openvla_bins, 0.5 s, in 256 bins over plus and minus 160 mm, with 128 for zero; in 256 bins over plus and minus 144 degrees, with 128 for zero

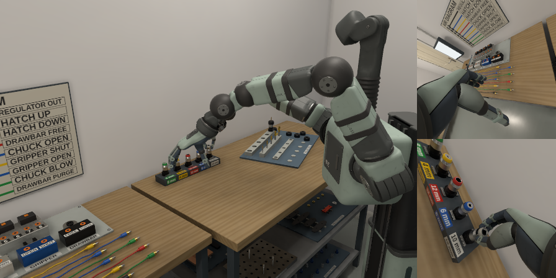R 2 36 1709, 3 94 35, -91 -12 40, 14, tips 12 25 105, 20 52 106, 5 52 104, -8 36 47. L -54 76 1015, 3 94 35, 100 -3 -1, 81, tips 13 10 103, 18 -89 104, 3 -89 105, -11 -90 102. Base. Camera 1579, -3 -94 -35

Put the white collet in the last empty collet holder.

128 128 128 128 128 128 78 128 121 128 128 134 128 128 134 128 128 128 129 128 128 128 128 128 128 255 128 128 128 128 128 128 128 128 128 128 128 128 128 128 128
